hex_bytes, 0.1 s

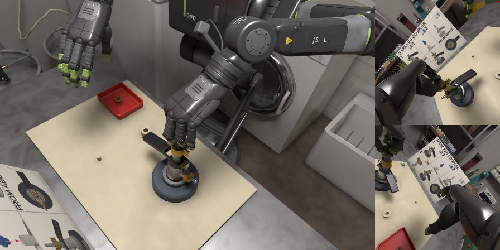R -169 418 506, -8 99 -12, -25 -14 -96, 96, tips 15 -12 123, 21 106 124, 4 106 126, -13 107 122, -28 104 102. L 19 452 359, -6 99 -11, 81 11 57, 0, tips 15 -40 124, 21 -48 125, 4 -54 125, -12 -47 122, -28 -49 109. Base. Camera 1528, 6 76 65, 100 -8 0

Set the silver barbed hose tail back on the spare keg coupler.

800800800800800800000800800800800800800800800800800800800800800800804806816800800800FFF80D7F47FF7FE8117FC7FC7EA816800800800800800800800800800
